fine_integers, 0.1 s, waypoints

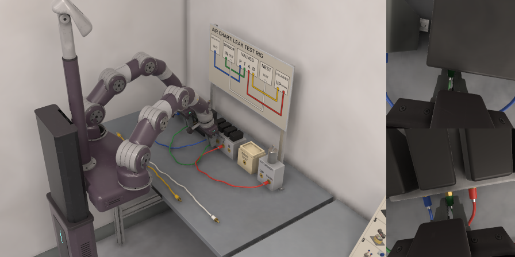R 587 36 46, 26 0 -96, 0 -100 0, 13. L 587 229 47, 25 0 -97, 0 -100 0, 13. Base. Camera -612 -1555 1438, 47 69 -55, 83 -56 0
58742,3646,4622,-31116,-49,-4160,1287,58712,22933,4682,-31123,-46,-3976,1288,0,0,0

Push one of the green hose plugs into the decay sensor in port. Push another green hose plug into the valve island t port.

59911,3621,4820,-31081,-79,-4282,0,59836,22907,4890,-31138,-186,-4106,0,11,2,0
